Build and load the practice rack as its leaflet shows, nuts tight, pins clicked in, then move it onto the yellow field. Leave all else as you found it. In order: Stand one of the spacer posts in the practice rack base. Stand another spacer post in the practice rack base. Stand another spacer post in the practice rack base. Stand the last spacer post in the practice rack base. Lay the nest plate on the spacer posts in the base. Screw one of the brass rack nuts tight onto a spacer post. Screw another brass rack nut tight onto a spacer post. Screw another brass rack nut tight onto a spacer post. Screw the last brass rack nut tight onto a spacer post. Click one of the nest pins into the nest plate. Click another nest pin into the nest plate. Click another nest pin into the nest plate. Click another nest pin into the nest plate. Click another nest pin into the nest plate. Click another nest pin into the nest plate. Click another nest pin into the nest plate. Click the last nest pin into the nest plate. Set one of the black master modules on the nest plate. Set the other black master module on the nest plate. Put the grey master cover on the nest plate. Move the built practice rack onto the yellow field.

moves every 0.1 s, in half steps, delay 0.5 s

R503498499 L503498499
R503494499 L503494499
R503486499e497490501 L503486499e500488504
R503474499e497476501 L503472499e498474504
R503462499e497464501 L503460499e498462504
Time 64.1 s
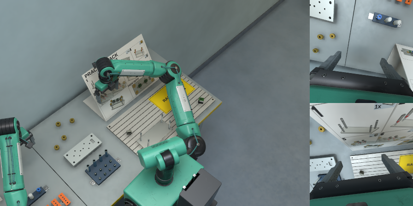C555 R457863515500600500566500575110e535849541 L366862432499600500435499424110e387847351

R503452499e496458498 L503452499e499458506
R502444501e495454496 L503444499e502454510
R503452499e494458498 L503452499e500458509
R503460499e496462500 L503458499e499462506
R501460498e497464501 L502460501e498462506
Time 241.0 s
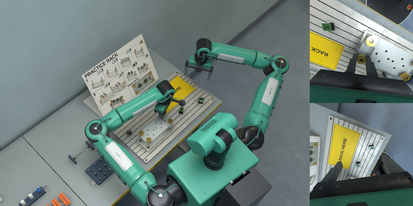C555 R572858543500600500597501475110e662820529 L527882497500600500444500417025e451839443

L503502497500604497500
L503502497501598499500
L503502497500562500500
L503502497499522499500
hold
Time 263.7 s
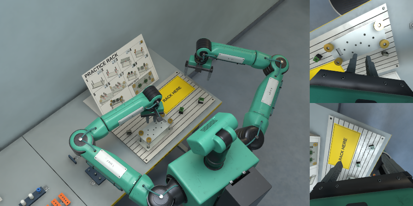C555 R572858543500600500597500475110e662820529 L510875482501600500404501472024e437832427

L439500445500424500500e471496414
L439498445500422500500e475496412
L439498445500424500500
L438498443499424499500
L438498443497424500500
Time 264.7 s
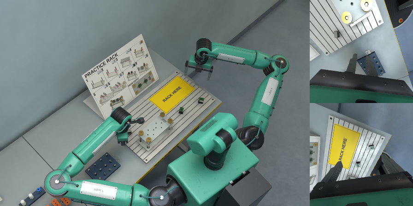C555 R572858543499600500597501475110e662820529 L476875453501600500518500402024e419831381

L494568492
L501560499
L501548499501500501500
L501526499
hold
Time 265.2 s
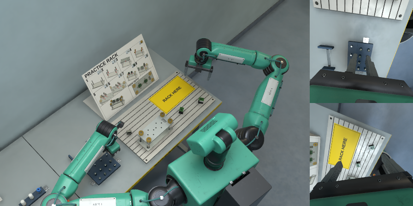C555 R572858543500600500597500475110e662820529 L462883440500600500570500428024e419835359

hold
L501498499
hold
hold
hold
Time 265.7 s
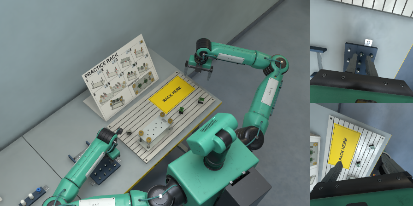C555 R572858543500600500597500475110e662820529 L462896440500600500571500430024e419841357

hold
hold
L501512499
L501526499
L501530499
L501524499
L501514499
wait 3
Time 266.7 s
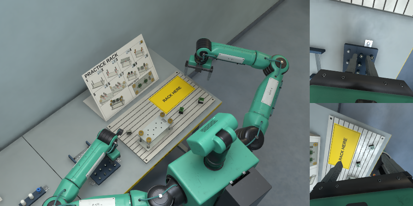C555 R572858543500600500597500475110e662820529 L462899440500600500571500430024e419842358

L501498499500500500476
hold
hold
hold
L501486499
L501462499
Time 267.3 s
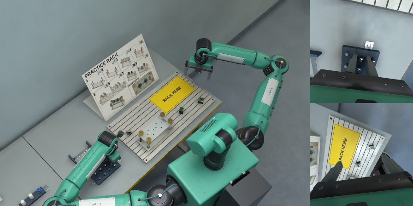C555 R572858543500600500597500475110e662820529 L462902440500600500571500430024e419844358

L501434499
L500408500
L507396504
L522396512
L545420525
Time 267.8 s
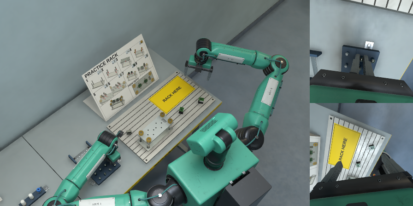C555 R572858543500600500597500475110e662820529 L462902440500600500571500430011e419843358

L570456542e503462592
L589484554
L596494558
L596498555
L596498555
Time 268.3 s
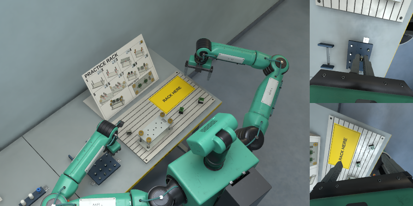C555 R572858543500600500597500475110e662820529 L464878441500600500571501430011e419835361

L594500554e538482613
L594504554501500499500e543482607
L577514543
L545532525
L517534508
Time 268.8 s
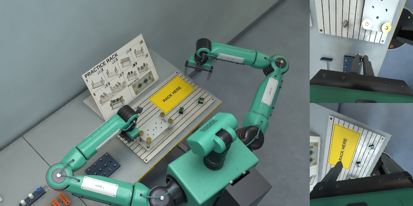C555 R572858543500600500597500475110e662820530 L486872456499600499571500430011e421828390

hold
L498502496
hold
hold
L499510499
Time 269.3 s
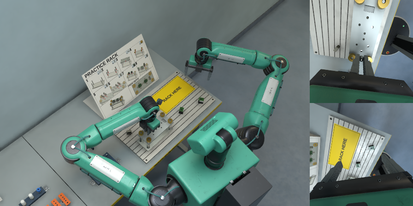C555 R572858543499600500597501475110e662820529 L508876468499600499571500430011e431825415

L496522499
L496524499
L499518499
L501518499
L501520499
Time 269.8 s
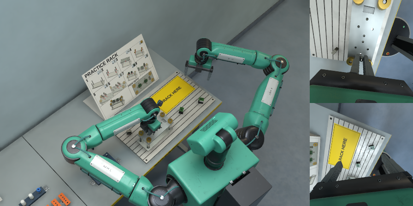C555 R572858543499600500597501475110e662820529 L508878468500600500571500430011e431827416

L500516497
hold
L500506497
L500500497
hold
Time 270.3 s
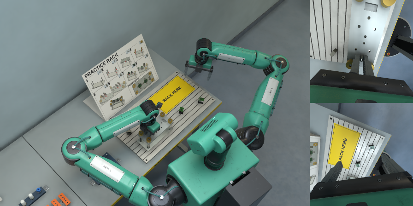C555 R572858543499600500597501475110e662820529 L508883469500600500571500430011e431830416

L501498499
hold
hold
L501498499500500500514
L500498497500500500505
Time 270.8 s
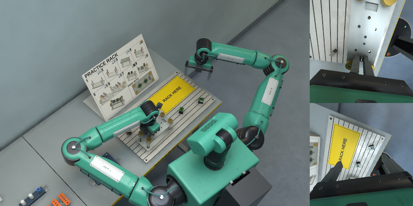C555 R572858543500600500597500475110e662820529 L508884469500600500571500430011e431830416

hold
hold
L500496497
L500478497
L494458495500500500509
L469452477
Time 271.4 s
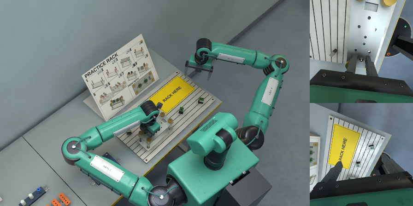C555 R572858543500600500597501475110e662820529 L508884469500600500571500430016e431830417

L440458459e466488425
L420476446e457496399
L412492439
L411498437
L412498439
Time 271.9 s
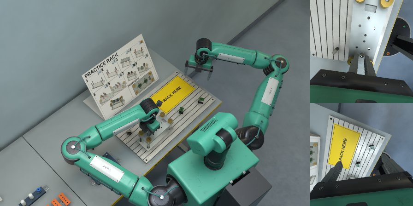C555 R572858543499600500597501475110e662820529 L507878468500600500571500430025e431828416

L412500439
L412500439500498500500
L412502439e498518387
L415508442e505516396
L431536454e508522418
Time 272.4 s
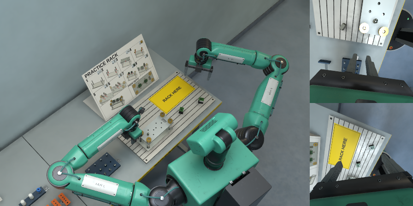C555 R572858543500600500597501475110e662820529 L484874453500600500571500430025e421828389

L452564467
L477574481
L495572493
L503566500
L501562499
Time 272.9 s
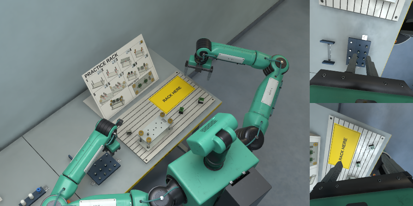C555 R572858543500600500597501475110e662820529 L461875438500600501572500430025e419834357

L501552499
L501538499
L501520499
hold
hold
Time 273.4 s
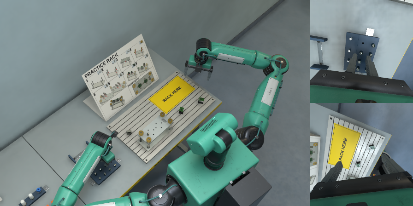C555 R572858543500600500597500475110e662820529 L456895435500600500572500430025e420841349

hold
L501498499500500500475
hold
hold
hold
L501486499
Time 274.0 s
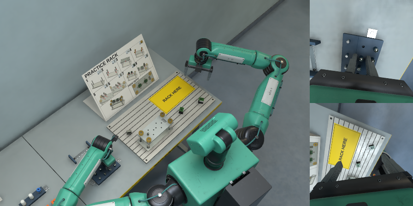C555 R572858543500600500597500475110e662820529 L456902435500600500572500430025e420844348

L501464499
L501434499
L501408499e500466506
L507396504
L519398515
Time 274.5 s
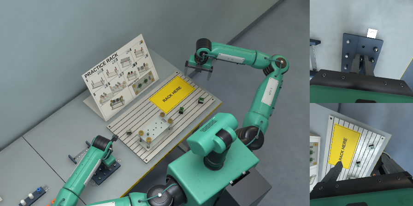C555 R572858543500600500597500475110e662820529 L456902435500600500572500430011e420844348

L541420532
L565456551
L581484563e497472613
L588496567
L589498565
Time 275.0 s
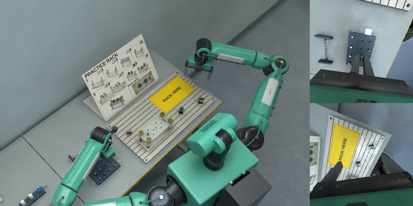C555 R572858543500600500597500475110e662820529 L457881435500600501572500430011e420838349

L588498567
L588498567e527484619
L588500567e536482617
L586500566e543482610
L585502564
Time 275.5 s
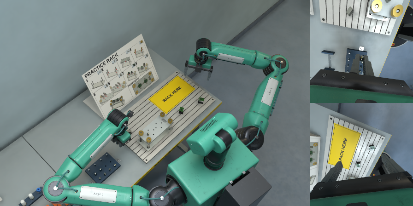C555 R572858543500600500597500475110e662820530 L476872451500600499572500430011e419830375

L569514552
L541532529
L516532509
L503516500
hold
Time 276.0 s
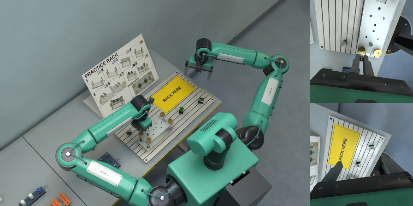C555 R572858543500600500597500475110e662820529 L500872469500600499572500430011e427825407

hold
hold
L500510497
L498522496
L498522496
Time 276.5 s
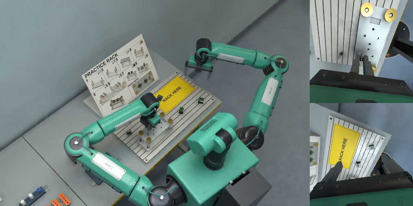C555 R572858543500600500597500475110e662820529 L508878476500600500572500430011e433827420

L499518499
L500516497
L500518497
L500516497
hold
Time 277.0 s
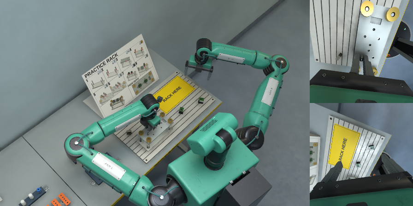C555 R572858543500600500597501475110e662820529 L508881476500600500572500430011e433828420

L500502497
L500498497
L500496497
hold
hold
hold
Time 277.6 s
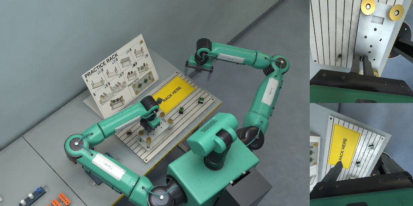C555 R572858543499600500597501475110e662820529 L508884476500600500572500430011e433830420

L500496497500500500514
L500496497500500500505
hold
hold
hold
hold
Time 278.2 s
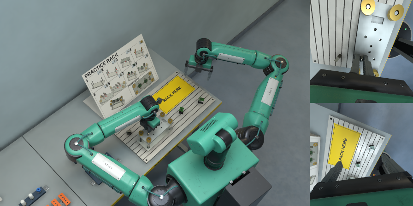C555 R572858543500600500597501475110e662820529 L508884476500600500572500430012e433830420

L500488497
L500466497
L482454484500500500509
L454456461
L432470444e459490417
L421486433
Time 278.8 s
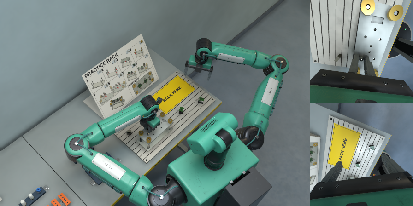C555 R572858543500600500597501475110e662820529 L508883475500600500572500430016e433830420

L418496430
L418500430
L418500430
L418498430
L419498431e489514387
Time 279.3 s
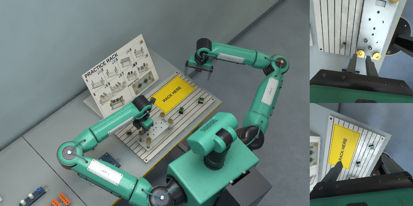C555 R572858543499600500597501475110e662820529 L497874467500600500572500430025e428826409

L418498430e496514383
L418500430e503518387
L419502431e509522392
L429522441e513524406
L446552453
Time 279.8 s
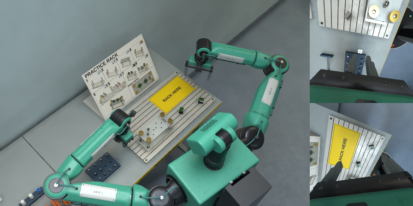C555 R572858543500600500597501475110e662820529 L475874449500600500572500430025e419831378

L468570470
L487572488
L497570497
L501566499
L503558497
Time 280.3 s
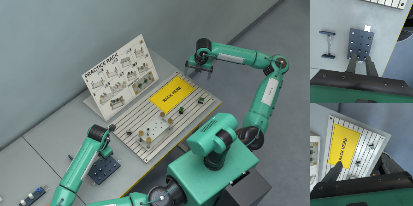C555 R572858543500600500597501475110e662820529 L454877431500600500572500430025e421836347

L503546497
L501528499
L500512500
hold
hold
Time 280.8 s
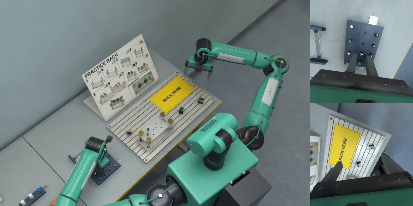C555 R572858543500600500597500475110e662820530 L450897429500600499572499430025e422842340

hold
L501496499500500500475
hold
hold
hold
L501486499
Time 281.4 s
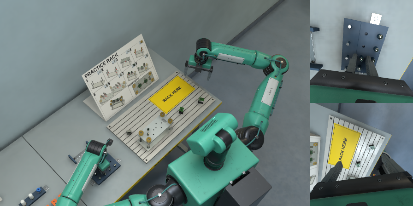C555 R572858543500600500597500475110e662820530 L450902429500600500572500430025e422844340

L501466499
L503438500
L503410500e499472507
L509398502e496464516
L517396508
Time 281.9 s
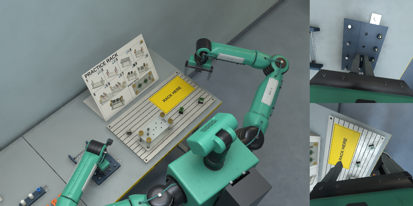C555 R572858543500600500597500475110e662820529 L450902429500600500572500430011e422844340

L539420522
L567454542500500500500
L586480554
L592494557
L593498555e498478615
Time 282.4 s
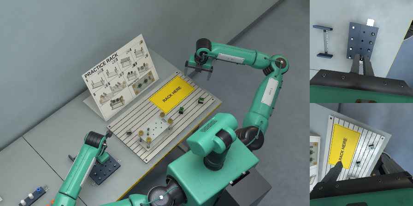C555 R572858543500600500597500475110e662820529 L452881429500600500572500430011e422839341

L593498555e505474616
L593498555e514476618
L593500555e522480621
L593500555e529480616
L593498555
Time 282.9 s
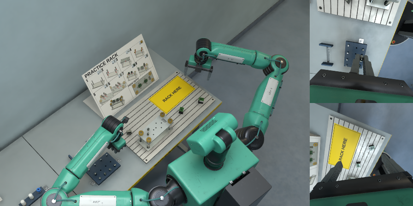C555 R572858543500600500597500475110e662820530 L471872442500600500572500430011e419832364

L592500554
L589502554
L571514544
L542532525
L517532508
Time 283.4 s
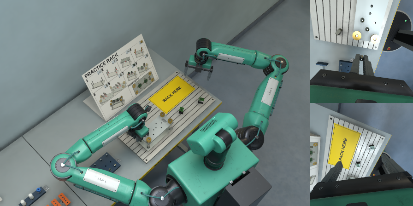C555 R572858543500600500597500475110e662820529 L497872458500600499572500430011e424825396

L501516499
hold
hold
hold
L498510496
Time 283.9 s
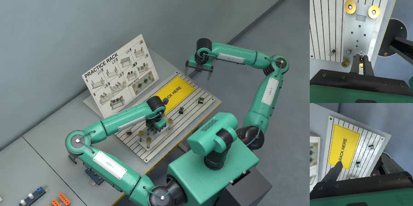C555 R572858543499600500597501475110e662820529 L515877469500600499572500430011e435824421

L497522494
L497522494
L497518497
L500518497
L500520497
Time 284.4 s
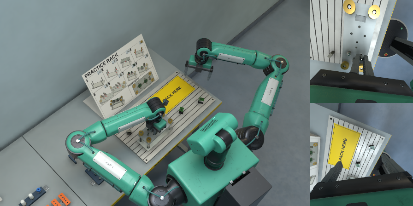C555 R572858543499600500597501475110e662820529 L515878469500600500572500430011e435825422

L500516497
hold
L500502497e499498499
L500498497e501490499
L500496497e500498500
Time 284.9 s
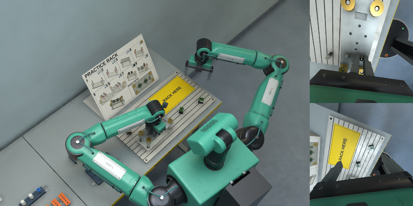C555 R572858543499600500597501475110e662820529 L515883469500600500572500430011e434828422

Le501500501
hold
hold
L500496497500500500514
L500496497500500500505
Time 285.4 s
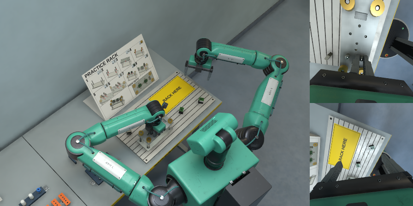C555 R572859543500600500597500475110e662820529 L514884469500600500572500430011e434828421

hold
hold
hold
hold
L500496497
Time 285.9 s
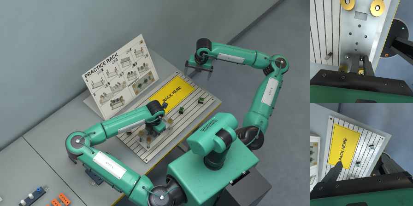C555 R572858543500600500597501475110e662820529 L514883469500600500572500430023e434827422

L500478497
L494458495500500500509
L469454477
L441460457
L421476444
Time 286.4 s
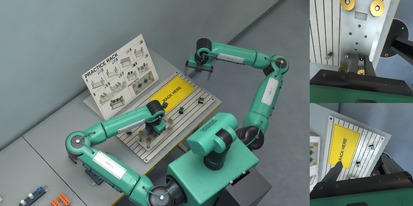C555 R572858543500600500597501475110e662820529 L515883469500600500572500430016e434827422

L414492440
L412498442
L412498442e465514384
L412500439
L412500439
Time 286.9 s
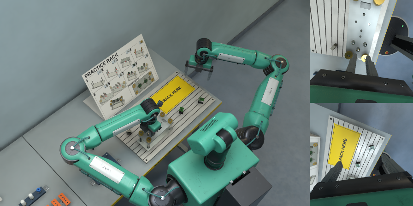C555 R572858543499600500597501475110e662820529 L506874463500600500572500430025e430824413

L414500440
L412498442
L412498442
L414500440e512514392
L414502440
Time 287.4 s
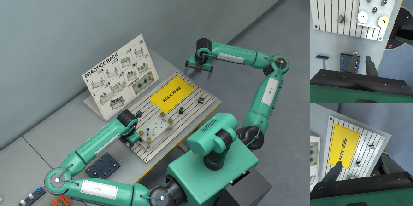C555 R572858543499600500597501475110e662820529 L482873447500600500572500430025e420828382

L418510444
L437538456
L458564469
L479574484
L494570495
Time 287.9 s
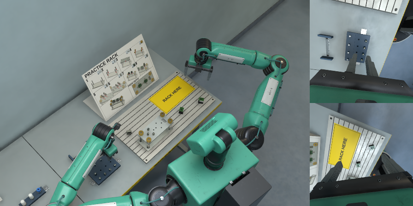C555 R572858543500600500597500475110e662820529 L458874432500600500572500430025e420834350

L501564499501500501500
L501562499
L501550499
L501538499
L503520500
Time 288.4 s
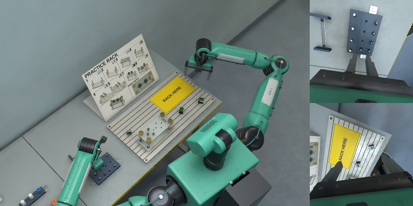C555 R572858543500600500597500475110e662820529 L445888423500600500572499430025e425841333

L503504500
hold
hold
L501498499500500500475
hold
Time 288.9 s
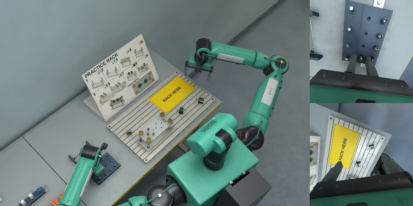C555 R572858543500600500597500475110e662820530 L445902423500600500572500430025e425844332

hold
hold
L501494499
L501476499
L501452499
L501422499
